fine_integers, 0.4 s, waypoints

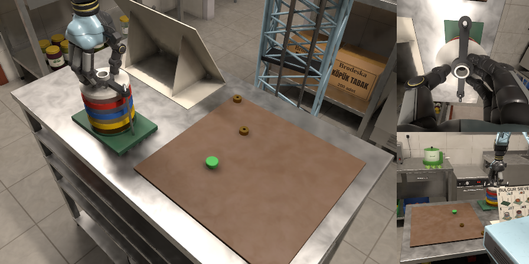R 823 -247 192, 0 0 -100, 99 -15 0, 51, tips 0 -39 176, 30 18 177, 0 35 178, -30 18 178. Base. Camera 1326 393 718, -60 -40 -69, -55 84 -1
82331,-24706,19183,23788,20495,-79,5081,0,-3934,17562,3034,1782,17715,0,3477,17816,-3034,1846,17826,0,0,0

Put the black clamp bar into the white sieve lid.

82348,-24706,19049,23795,20495,-79,5285,0,-4036,17563,3034,1889,17668,0,3604,17800,-3034,1945,17825,0,0,0
